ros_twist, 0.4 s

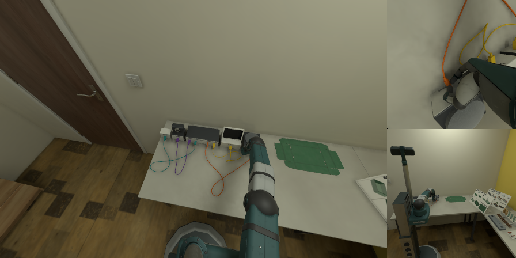R 253 729 32, 62 44 -65, -71 -4 -71, 2, tips 18 34 107, 19 56 107, 7 45 63. Base. Head 100 54. Camera -73 245 878, -10 58 -81, 98 17 0

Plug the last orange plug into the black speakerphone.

twist: {linear: {x: 0.000, y: 0.012, z: 0.000}, angular: {x: 0.00, y: 0.00, z: 0.02}}
gripper: {position: 0.000}
thumb: {thumb_x: 0.000, thumb_y: 0.000, thumb_z: 0.000}
index: {index_x: 0.000, index_y: 0.000, index_z: 0.000}
middle: {middle_x: 0.000, middle_y: 0.000, middle_z: 0.000}
cmd_vel: {linear: {x: 0.000, y: 0.000}, angular: {z: 0.000}}
head: {pan: 0.00, tilt: 0.00}
